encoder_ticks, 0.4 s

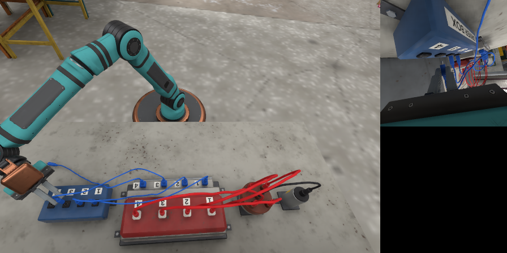R joints 64 24 86 65 88 -111, 596 -623 102, 77 50 -40, -55 84 0, 12. Base. Camera 892 -354 720, -50 32 -81, 44 89 8
2772,2325,3024,2793,3048,781,12,0,0,2048

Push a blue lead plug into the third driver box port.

2771,2325,3025,2793,3048,780,0,0,0,2048
